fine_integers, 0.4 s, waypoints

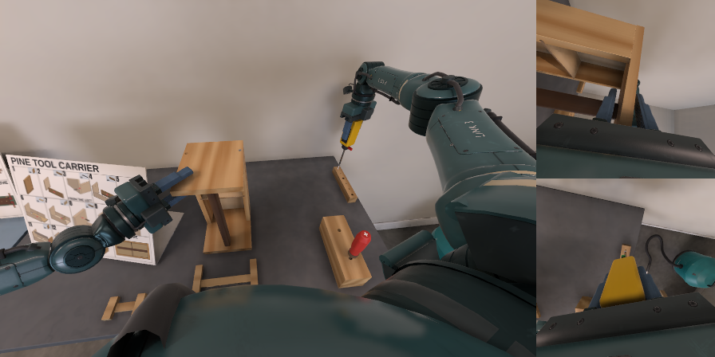R 532 -586 206, -1 0 -100, 7 -100 0, 42. L 452 -6 291, 41 -91 0, 0 0 100, 32. Base. Head -26 45. Camera 103 -36 592, 64 -31 -70, -44 -90 0
53165,-58560,20646,31392,1072,-134,4181,45155,-627,29068,15447,3366,3329,3177,0,0,0,-4502,7814

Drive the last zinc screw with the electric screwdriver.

53102,-58536,21192,31389,1073,-127,3184,45117,-599,29099,15443,3363,3332,3177,-1,0,0,-4488,7814
